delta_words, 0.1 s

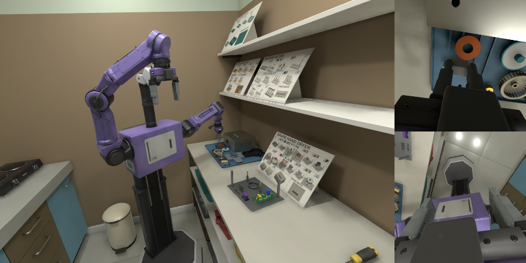R -134 84 744, 1 100 0, -71 0 -70, 94. L 158 599 1626, 1 100 1, 22 1 -98, 27. Base. Camera 682, -2 30 95, 100 8 0

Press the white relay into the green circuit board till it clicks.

R near 1 tipaway 0 L right 14 up 7 near 79 tipaway 0 close 26 B500500500
